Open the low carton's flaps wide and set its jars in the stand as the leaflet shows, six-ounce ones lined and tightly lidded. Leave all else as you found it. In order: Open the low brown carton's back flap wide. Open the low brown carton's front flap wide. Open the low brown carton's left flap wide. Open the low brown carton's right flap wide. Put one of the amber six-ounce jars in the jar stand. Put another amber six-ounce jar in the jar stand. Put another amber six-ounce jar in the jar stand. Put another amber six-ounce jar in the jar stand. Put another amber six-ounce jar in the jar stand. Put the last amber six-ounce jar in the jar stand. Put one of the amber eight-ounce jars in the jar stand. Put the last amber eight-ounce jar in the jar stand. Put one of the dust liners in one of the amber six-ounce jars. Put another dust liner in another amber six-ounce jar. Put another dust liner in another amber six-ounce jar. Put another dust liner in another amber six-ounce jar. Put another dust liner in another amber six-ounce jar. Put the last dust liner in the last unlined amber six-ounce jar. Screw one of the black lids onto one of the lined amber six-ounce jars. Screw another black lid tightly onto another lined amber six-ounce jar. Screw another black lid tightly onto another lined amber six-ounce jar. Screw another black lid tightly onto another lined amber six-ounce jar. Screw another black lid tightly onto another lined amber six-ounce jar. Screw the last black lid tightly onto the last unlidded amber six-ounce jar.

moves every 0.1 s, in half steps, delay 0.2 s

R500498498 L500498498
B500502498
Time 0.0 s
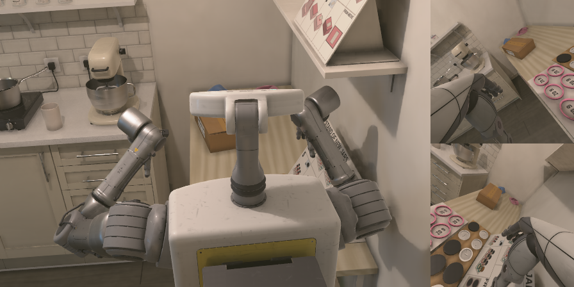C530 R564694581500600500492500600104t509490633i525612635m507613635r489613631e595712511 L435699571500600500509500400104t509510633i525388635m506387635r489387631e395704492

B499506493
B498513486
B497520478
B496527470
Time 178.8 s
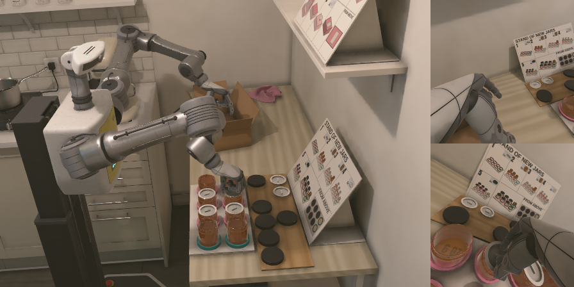C530 R503752601502600505598499483004t517536622i519565623m507547575r489544570e481643540 L493715689504594466401500488055t511498634i516400636m507453580r489456571e394648750

R563476520t500501500m500500502
R593496530498498502500m500500502
R609508536498496502500m500500502e515540527
R609522536498496500500m500500502e517552537
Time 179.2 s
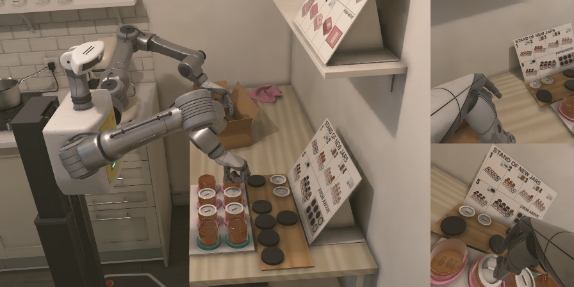C530 R511744604502600503599499483003t517536622i519565623m507547578r489543571e480640540 L493715689504594466401500488055t511498634i516400636m507453580r489456571e395648750

R605540534498496498500
R597552530498496498500
R593556528
R581550525500498498500
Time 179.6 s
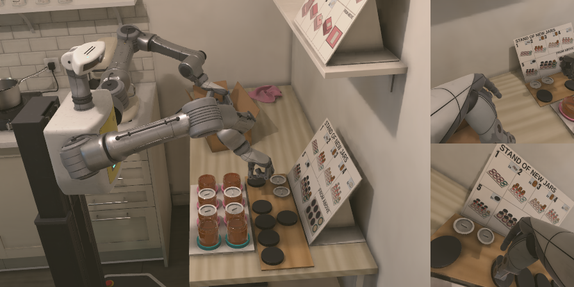C530 R534750612499600500599501486003t517537622i519565623m507547580r489543571e483652548 L493715689504594466401500488055t511498634i516400636m507453580r489456571e394648750

R561538518
R534522511502498496500
R512510504
R500502498
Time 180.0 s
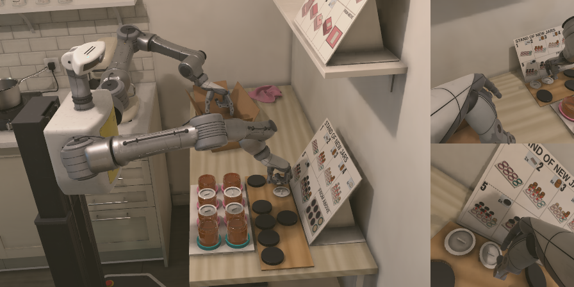C530 R549759617499600499599501487003t517537622i519565623m507547580r489543571e485665554 L493715689504594466401500488055t511498634i516400636m507453580r489456571e394648749

hold
hold
R498512498
R498524498
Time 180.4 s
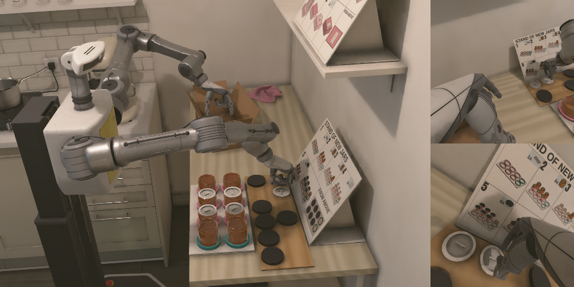C530 R550760617500600500599500488003t517537622i519565623m507547580r489543571e485666554 L493715689504594466401500488055t511498634i516400636m507453580r489456571e394648749

R498530498
R500528498500500500500
R498526498
R496524498
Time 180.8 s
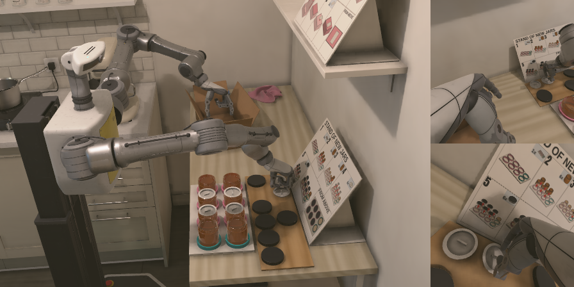C530 R550765617500600500599500488003t517537622i519565623m507547580r489543571e485670556 L493715689504594466401500488055t511498634i516400636m507453580r489456571e394648750

R498512498
hold
hold
Rt500499501
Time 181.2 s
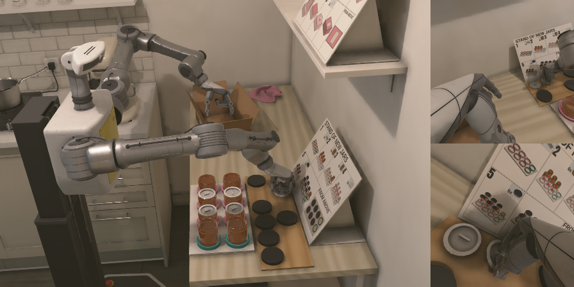C530 R550769617500600500599500488002t517537622i519565623m507547580r489543571e485672556 L493715689504594466401500488055t511498634i516400636m507453580r489456571e394648750

Rt500501501i500499501
Rt501504501i500496501
Rt501505500
Rt501506500i500495500
Rt500501500i500495500
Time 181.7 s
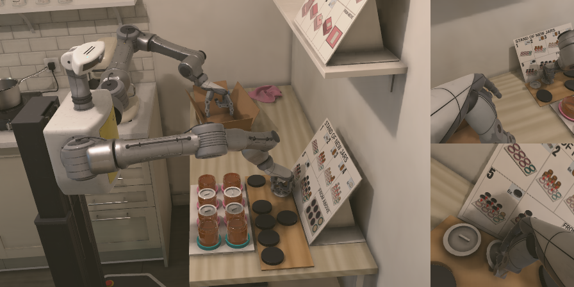C530 R550769617500600500599500488000t518539623i519562624m507547580r489543571e485672556 L493715689504594466401500488055t511498634i516400636m507453580r489456571e394648750

Ri501495500
Rt501506498i501496498
Rt502516493i502489493m500500497r500501498
R496498498t503525488i504482487r500500497
R496486498t503525487i505479485m500500496r500500497
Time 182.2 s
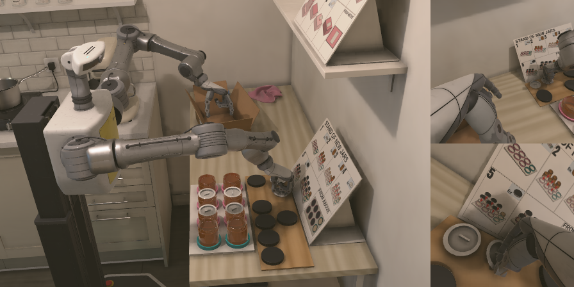C530 R551769617500600500599500488000t518541623i520558624m507547580r489543571e485672556 L493715689504594466401500488055t511498634i516400636m507453580r489456571e394648749

R492468498t503525487m500500497r500500497
R464450501t503525487i505478485m500500497r500500497
R432440505498502500500t503524487m500500497r500500497
R408432507496502500500t503524487m500500497r500501497
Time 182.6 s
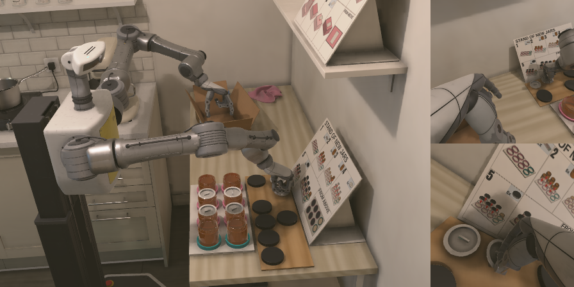C530 R549765617500600500599500488000t519544622i519558624m507547575r489544567e485667555 L493715689504594466401500488055t511498634i516400636m507453580r489456571e394648750

R398428510496502500500t503524487m500500497r500501497
R390432512496502502500t503524487m500500497r500501497
R386444512494504502500t503524487m500500497
R378466513t503524487m500501498r500501498e479446531
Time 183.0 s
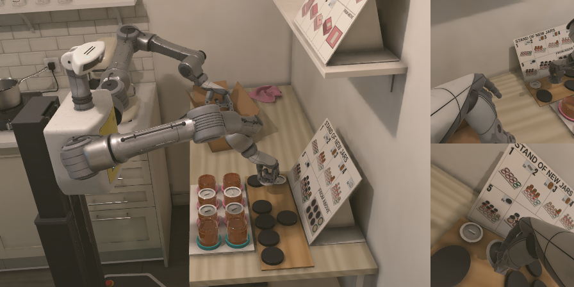C530 R531752619502600499599498487000t519544622i519558624m507547571r489545563e482650554 L493715689504594466401500488055t511498634i516400636m507453580r489456571e394648750

R374486513494502502500t503524487m500501498
R370496511494502504500t503524487m500501499r500502499
R370498513494504502500t503524487
R374498511494504502500t503524487
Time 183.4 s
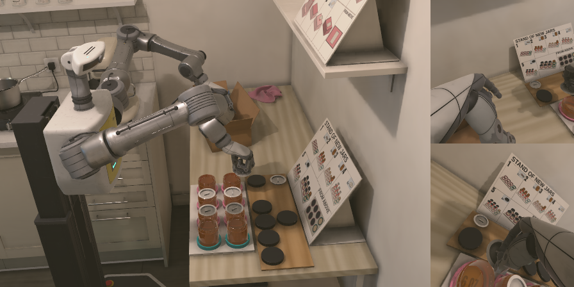C530 R510746621501600497599498485000t519544622i519558624m507548568r489546561e479642558 L493715689504594466401500488055t511498634i516400636m507453580r489456571e394648750

R382502510494502502500t503524487i505478484
R412508507496502502500t503524487
R444516504t503524487
R474512501t503524487
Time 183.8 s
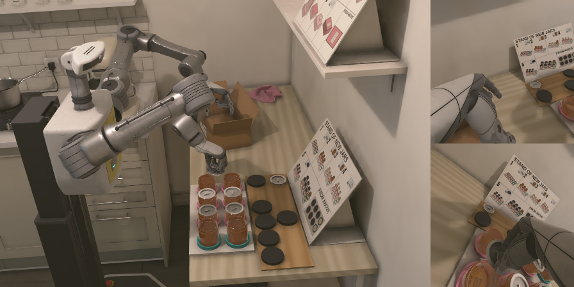C530 R482746624501600493599498483000t519544622i519558624m507548568r489547560e474638571 L493715689504594466401500488055t511498634i516400636m507453580r489456571e395648749

Rt503524487
Rt503524487
Rt503524487
R496500498t503524487
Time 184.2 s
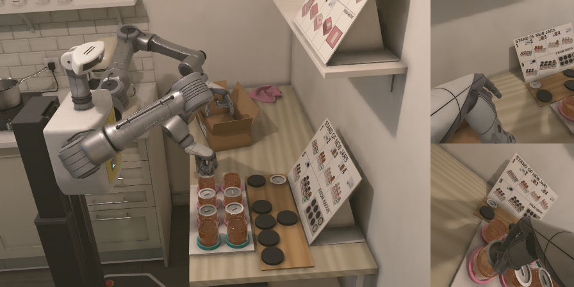C530 R478748624500600492598499482000t519544622i519558624m507548568r489547560e474639573 L493715689504594466401500488055t511498634i516400636m507453580r489456571e395648749

R496506498t503524487
R498514496t503524487
R498518496t503524487
R498518496t503524487
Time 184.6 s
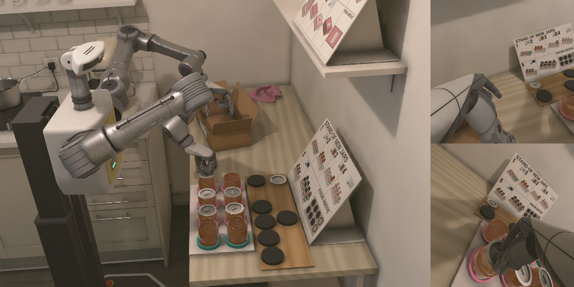C530 R477749624500600492598499482000t519544622i519558624m507548568r489547560e474641573 L493715689504594466401500488055t511498634i516400636m507453580r489456571e395648749

R498514500500500500500t503524487
R498512502t503524487
R498512500512500498500t503524487
R498512496524500495500t503524487
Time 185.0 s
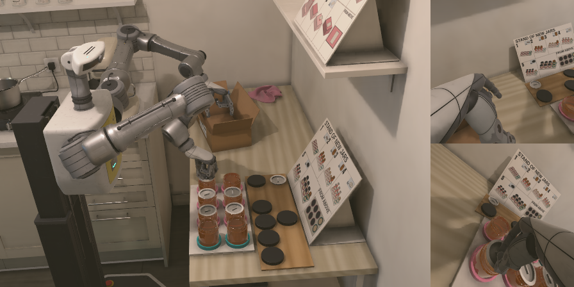C530 R477753624499600492598499482000t519544622i519558624m507548568r489547560e475643575 L493715689504594466401500488055t511498634i516400636m507453580r489456571e395648749

R498506494520500495500t503524487e507502484
Rt503524487
R498498498502500500500t503524487
R498500500t503524487
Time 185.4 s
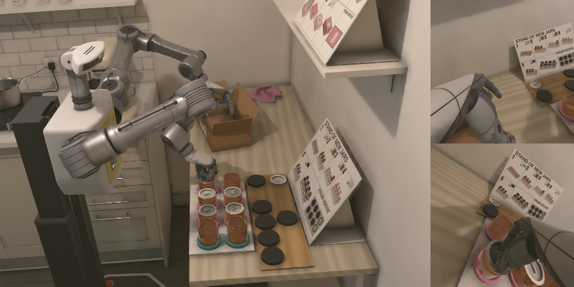C530 R477755624501600503598499482000t519544622i520558624m507548568r489547560e476644572 L493715689504594466401500488055t511498634i516400636m507453580r489456571e395648750

Rt503524487
Rt502519491i504483489
Rt500507498i501494497
Rt500499500i500501500
hold
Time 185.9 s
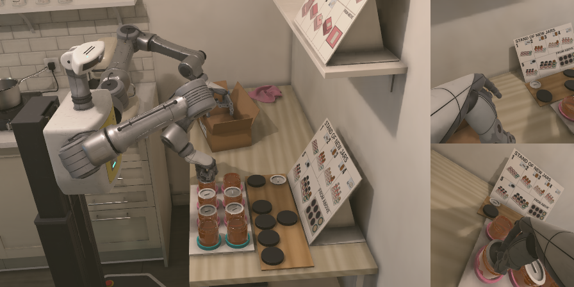C530 R477755625501600504598499482000t519544623i519558624m507548568r489547560e476644572 L493715689504594466401500488055t511498634i516400636m507453580r489456571e395648749

Rt500499500i500501500
Rt500499500i500501500
Rt500497500i500503500
Rt499493500i499506500m500499504r500498503
Rt499493500m500499507r500497507
Rt499494500i499502500m499498508r500497507
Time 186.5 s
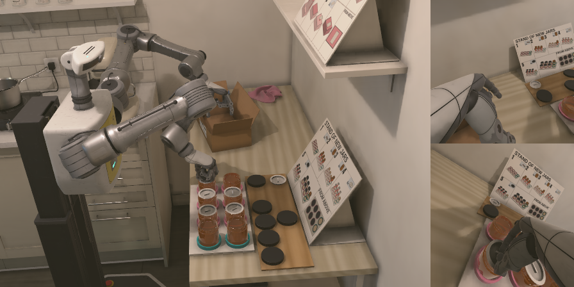C530 R477755625501600504598499482000t518540622i519563624m507548569r489547561e476644572 L493715689504594466401500488055t511498634i516400636m507453580r489456571e395648749

R498496498t499495500i500501501m499500507r500499506
R496476498i500501500m500500502r500500504
R498454498i500501500m500500502r500500503
R508444500t500502500m500500502
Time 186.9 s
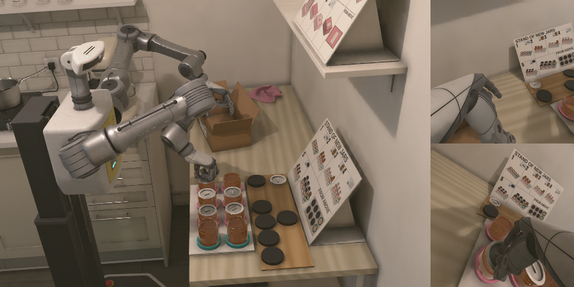C530 R477753625501600504598499483006t517534622i519565624m507546578r489544569e476643571 L493715689504594466401500488055t511498634i516400636m507453580r489456571e395648749

R524450501
R562470510498502500500t501503500i500499500m500501502
R601488516
R625498521498502502500
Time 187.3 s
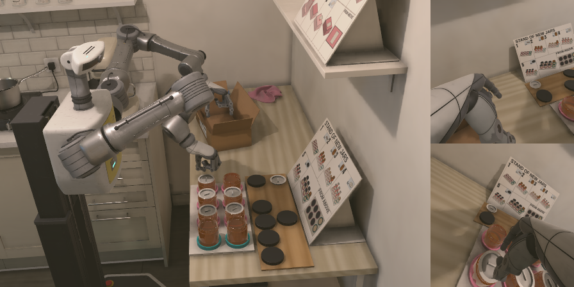C530 R481744625502600504598499482005t517535622i519566624m507546579r489544571e475637568 L493715689504594466401500488055t511498634i516400636m507453580r489456571e395648750

R633500521500502500500
R633502521500504500500
R631506521
R625524519500502498500
